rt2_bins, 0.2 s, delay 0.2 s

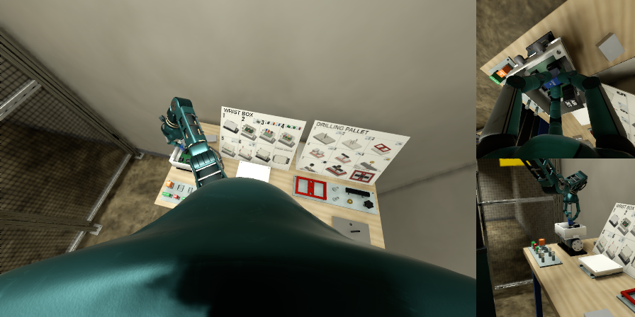R 519 289 167, -1 -1 -100, 29 -96 0, 13, tips 0 -16 152, 11 7 151, -13 7 152. Base. Camera 94 1 853, 45 1 -89, 1 -100 0

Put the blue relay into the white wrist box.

0 128 128 128 129 128 128 255 128 128 128 128 128 128 128 128 127 128 128 128
